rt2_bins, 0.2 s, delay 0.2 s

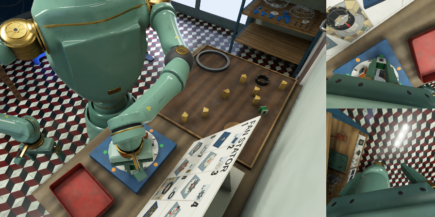R 247 -350 664, 0 0 -100, -50 -87 0, 110. L 562 -80 872, -1 0 -100, -35 -94 0, 23. Base. Camera 863 -155 1491, -57 33 -75, 48 88 1

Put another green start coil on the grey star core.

0 128 128 128 128 128 128 0 127 128 128 128 128 128 225 128 128 128
